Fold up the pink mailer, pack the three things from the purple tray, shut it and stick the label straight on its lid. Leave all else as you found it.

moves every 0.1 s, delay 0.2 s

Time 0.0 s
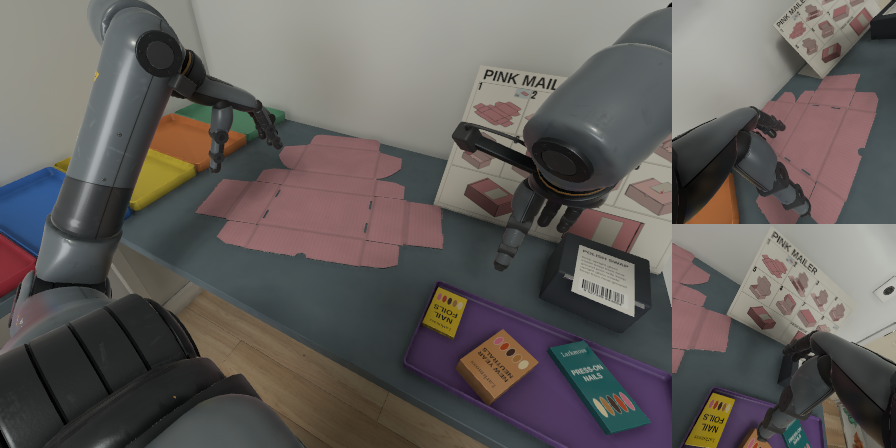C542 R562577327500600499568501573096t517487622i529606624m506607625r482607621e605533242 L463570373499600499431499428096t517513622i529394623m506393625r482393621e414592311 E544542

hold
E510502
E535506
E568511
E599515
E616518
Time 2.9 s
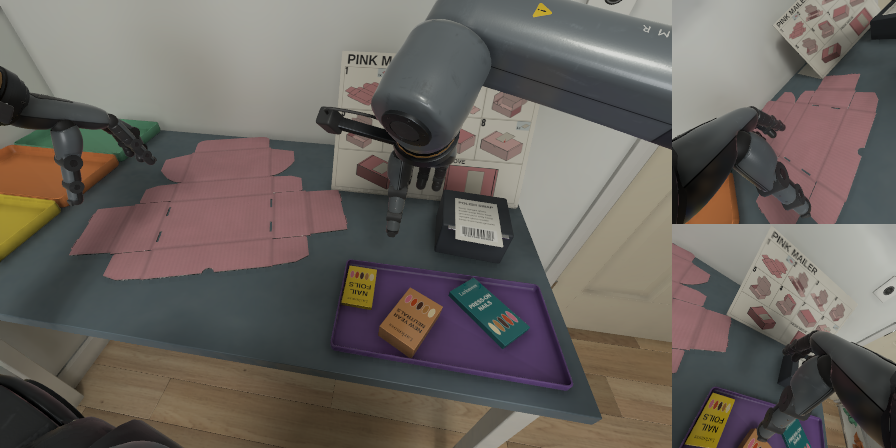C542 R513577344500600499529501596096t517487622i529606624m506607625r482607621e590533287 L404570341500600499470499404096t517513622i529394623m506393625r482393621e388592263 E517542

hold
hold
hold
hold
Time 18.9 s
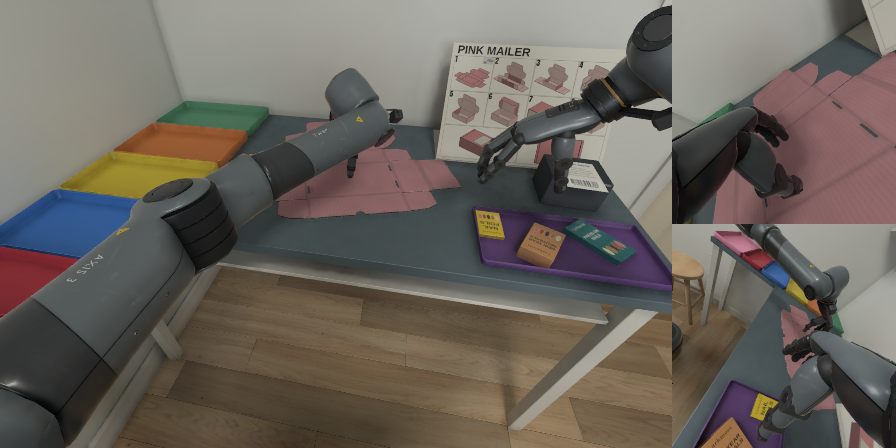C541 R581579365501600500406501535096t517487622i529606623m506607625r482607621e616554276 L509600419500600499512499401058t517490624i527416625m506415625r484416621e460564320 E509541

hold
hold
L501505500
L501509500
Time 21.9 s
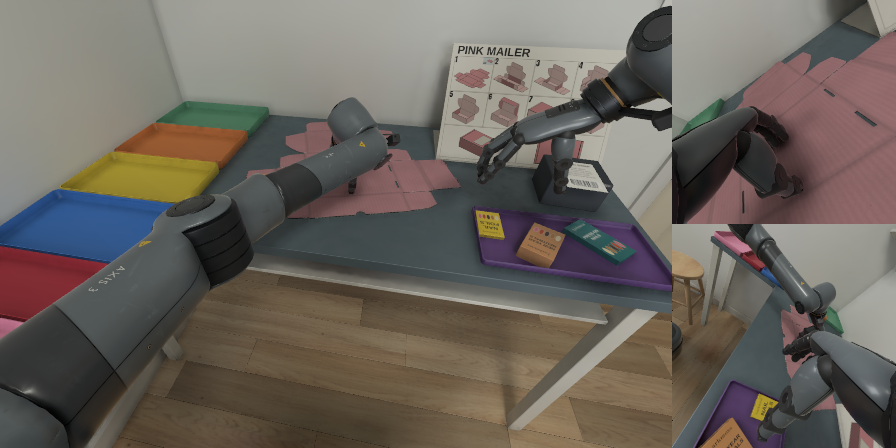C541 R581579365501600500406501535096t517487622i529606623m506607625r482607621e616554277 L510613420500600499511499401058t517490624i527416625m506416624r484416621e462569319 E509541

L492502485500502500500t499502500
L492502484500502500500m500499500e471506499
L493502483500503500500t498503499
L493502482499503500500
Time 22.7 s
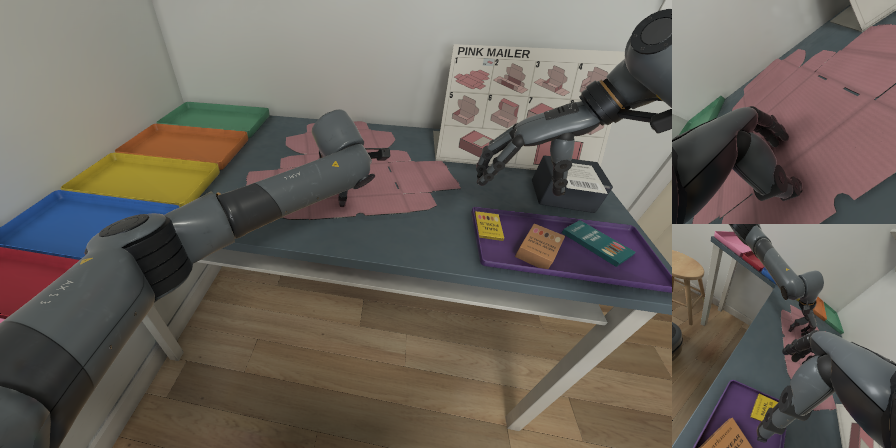C541 R581580365501600500406501535096t517487622i529606623m506607625r482607621e616554277 L505614407501600500504500400060t516492623i527416625m506415624r484416621e440577317 E509541

L492501481499504500500
L493502479499504500500m500501500
L493502479499504500500
L493502479499504500500
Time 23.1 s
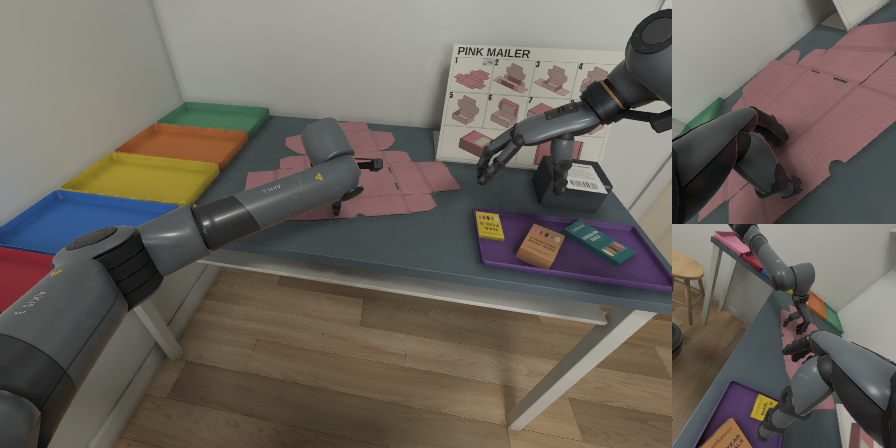C541 R581580365501600500406501535096t517487622i529606623m506607625r482607621e616554277 L502613398500600500498500400057t517489624i527416625m506416625r484416621e430579314 E509541

L493502479499504500500m500501500e480501493
L494502478499504500500
L494502478499503500500
L494502478499503500500
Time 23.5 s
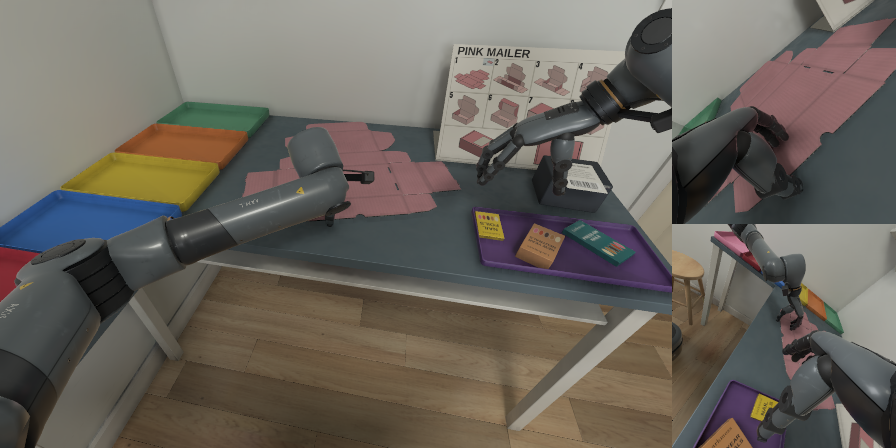C541 R581580365501600500406501535096t517487622i529606623m506607625r482607621e616554277 L499613389500600500492500400059t517491624i527416625m506415624r484416621e422580311 E509541

L495502479499503500500m500502500
L495502479499503500500
L495502479
L496502480498502501500
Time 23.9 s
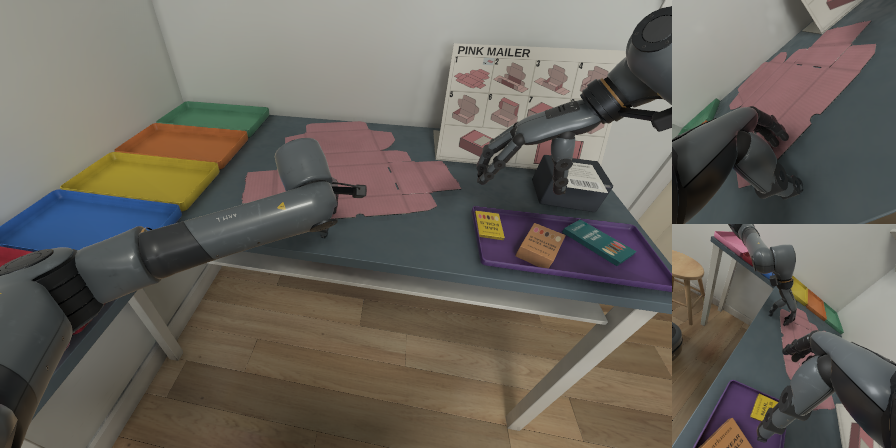C541 R581579365501600500406501535096t517487622i529606623m506607625r482607621e616554277 L497613380501600500488500401059t517491624i527416625m506415624r484416621e415581307 E509541

L497502481498503500500m500502501
L497501482
L496501483500502500500m500499500
L496501483e490497494
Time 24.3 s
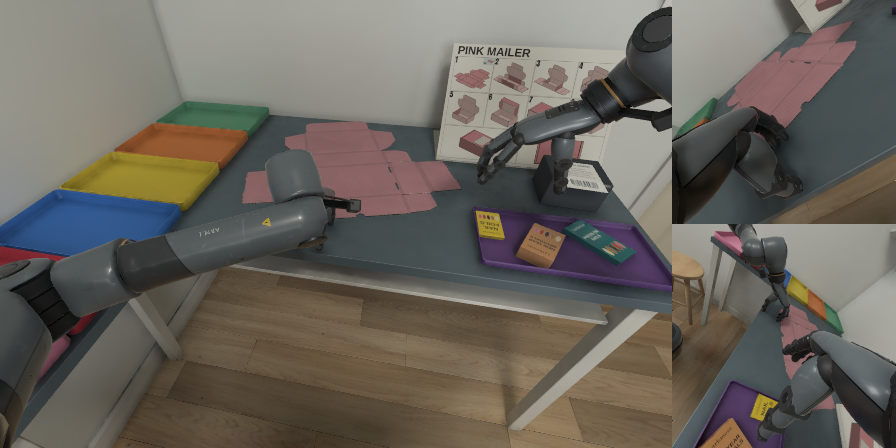C541 R581580365501600500406501535096t517487622i529606623m506607625r482607621e616554276 L495614371501600499484499401058t517491624i527416625m506417625r484416621e410582303 E509541

L496501484
L497501485
L497500487499501500500
L499500492m500501500
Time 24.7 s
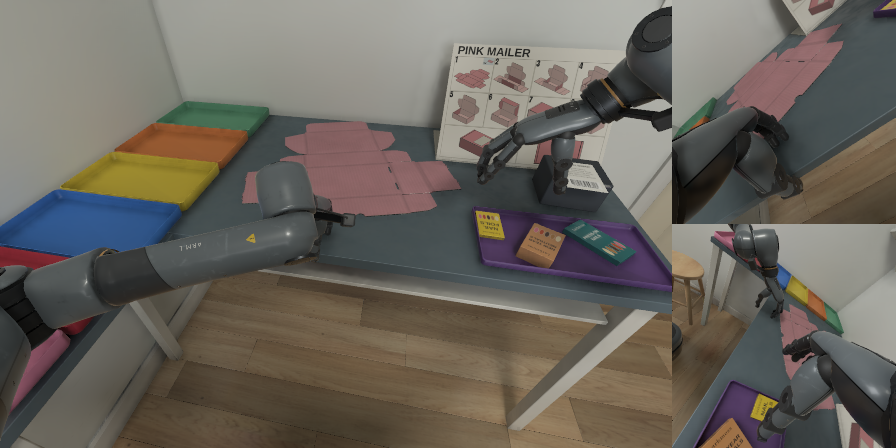C541 R581580365501600500406501535096t517487622i529606623m506607625r482607621e616554277 L493614364500600500483500402059t517491624i527416625m506415624r484416621e406582301 E509541

hold
Lm500501500
hold
L500499501
L502493509500498500500
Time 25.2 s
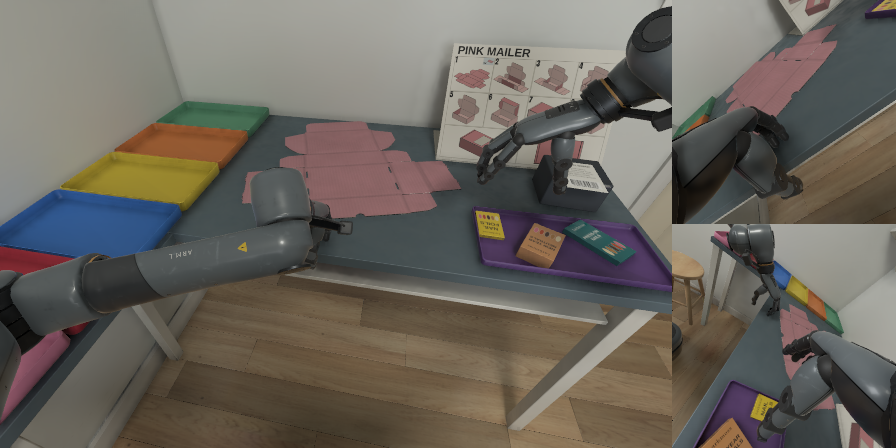C541 R581580365501600500406501535096t517487622i529606623m506607625r482607621e616554277 L493614361500600499482499402058t517491624i527416625m506416624r484416621e405582300 E509541

L505486518500497500500
L508485523500496500500
L509488526500496500500
L509492529500495500500
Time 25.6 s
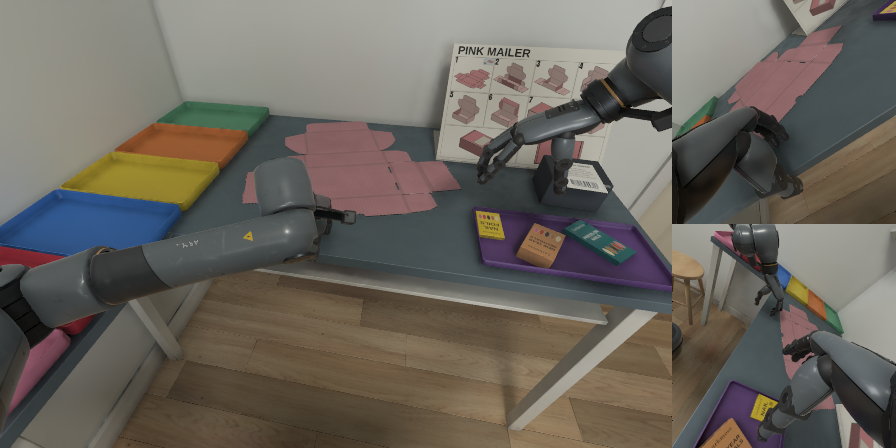C541 R581579365501600500406501535096t517487622i529606623m506607625r482607621e616554277 L494610366500600499485499401058t517491624i527416625m506416624r484416621e410580304 E509541

L510496531501494500500
L511498533501494500500
L512498535501495500500
L512499537501495500500e529491514
